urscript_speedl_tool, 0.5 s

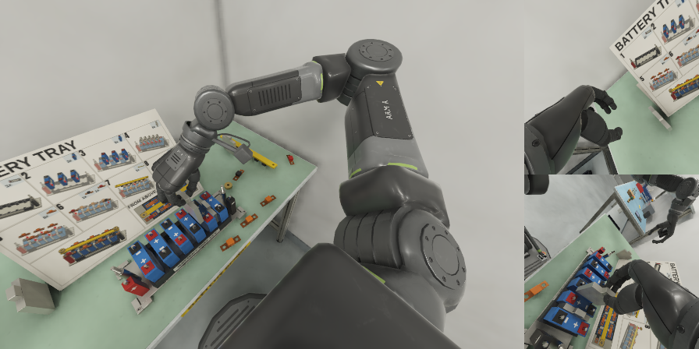R -169 353 243, -16 98 12, -65 -1 -76, 7, tips 15 36 124, 23 58 125, 6 58 125, -10 43 56, -22 42 51. L -541 316 13, 0 100 0, 67 0 -75, 36, tips 15 -21 124, 24 -72 125, 6 -72 126, -10 -40 66, -21 -39 59. Base. Head -42 45. Camera 532, 3 74 67, 100 -4 0

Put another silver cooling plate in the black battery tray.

speedl(in_tool([0.005, 0.000, 0.014, 0.00, 0.00, 0.00]), a=5) # right
rq_move(255) # right
set_thumb([0.000, 0.000, 0.000]) # right
set_index([0.000, 0.000, 0.000]) # right
set_middle([0.000, 0.000, 0.000]) # right
set_ring([0.000, 0.000, 0.000]) # right
set_little([0.000, 0.000, 0.000]) # right
speedl(in_tool([0.000, 0.000, 0.000, 0.00, 0.00, 0.00]), a=5) # left
rq_move(160) # left
set_thumb([0.000, 0.000, 0.000]) # left
set_index([0.000, 0.000, 0.000]) # left
set_middle([0.000, 0.000, 0.000]) # left
set_ring([0.000, 0.000, 0.000]) # left
set_little([0.000, 0.000, 0.000]) # left
set_base([0.000, 0.000, 0.000])
set_head([0.00, 0.00])
